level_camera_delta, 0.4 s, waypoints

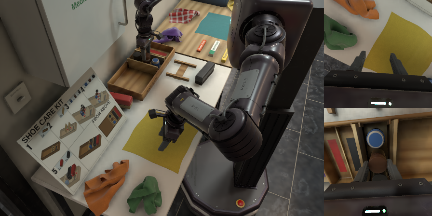R -85 934 1227, 0 100 0, -41 0 -91, 43. L 0 887 634, -34 94 0, 2 0 100, 59. Base. Camera 1781, 0 74 67, 100 0 0

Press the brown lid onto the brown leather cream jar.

R500505500500500500490 B500500500
